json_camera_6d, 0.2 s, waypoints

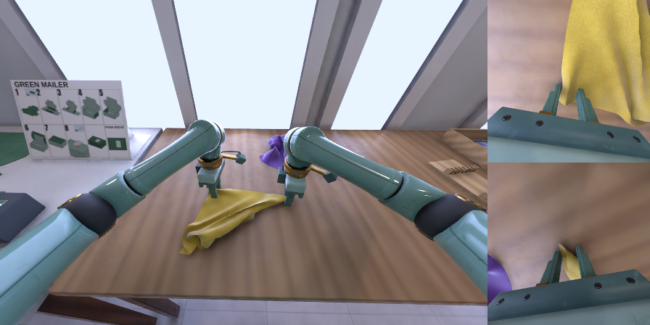R 141 112 525, 0 75 66, -18 64 -74, 29. L -93 92 547, 0 76 65, -17 65 -75, 30. Base. Head 0 42. Camera 447, 0 -74 -67
{"right": {"position": [0.141, 0.112, 0.525], "rotation": [0.984, 0.120, -0.135, -0.181, 0.645, -0.743], "gripper": 0.029}, "left": {"position": [-0.093, 0.092, 0.547], "rotation": [0.986, 0.110, -0.123, -0.165, 0.645, -0.746], "gripper": 0.030}, "base": [0.000, 0.000, 0.000], "head": [0.000, 0.732]}

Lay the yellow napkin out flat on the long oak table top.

{"right": {"position": [0.141, 0.113, 0.526], "rotation": [0.984, 0.125, -0.130, -0.180, 0.643, -0.744], "gripper": 0.020}, "left": {"position": [-0.093, 0.093, 0.549], "rotation": [0.986, 0.108, -0.124, -0.165, 0.649, -0.743], "gripper": 0.021}, "base": [0.000, 0.000, 0.000], "head": [0.002, 0.733]}
